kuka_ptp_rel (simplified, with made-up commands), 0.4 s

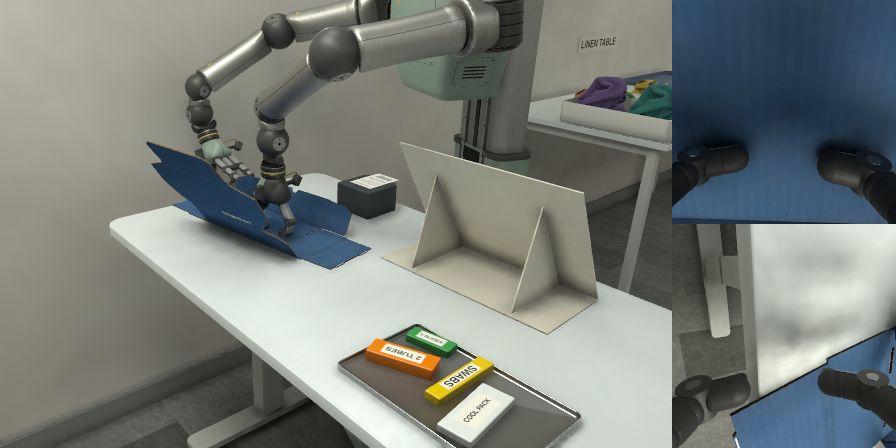R joints 78 39 -115 54 -61 40 -7, 537 -318 763, -22 45 -87, -37 78 50, 40, tips 0 -29 128, 23 101 130, 0 28 131, -23 100 131. L joints 84 4 -119 83 -59 -3 106, 483 -3 753, 1 -1 -100, -46 89 -1, 40, tips 0 29 129, 23 -102 130, 0 -29 130, -23 -101 130. Torso joints 746. Base. Camera 822 1363 1361, -32 -87 -38, -94 34 2

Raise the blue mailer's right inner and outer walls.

R: PTP_REL {A1 -1.26, A2 -1.38, A3 -0.37, A4 -2.63, A5 0.91, A6 1.03, A7 -0.21}
R: GRIP(40.0)
L: GRIP(64.1)
L: SET_middle({middle_x 0.0, middle_y 1.2, middle_z 0.7})
